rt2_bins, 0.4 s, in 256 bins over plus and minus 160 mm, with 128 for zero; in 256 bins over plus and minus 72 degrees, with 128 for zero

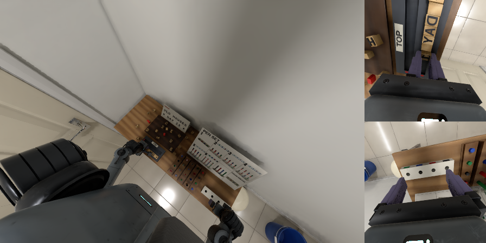R 160 -259 139, 0 0 -100, 0 100 0, 94. L 151 339 32, 13 -1 -99, -99 1 -13, 21. Base. Head 37 69. Camera 205 34 971, 29 22 -93, 60 -80 0

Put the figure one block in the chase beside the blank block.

0 128 128 128 128 128 128 0 130 125 124 128 139 128 158 128 128 128 128 128
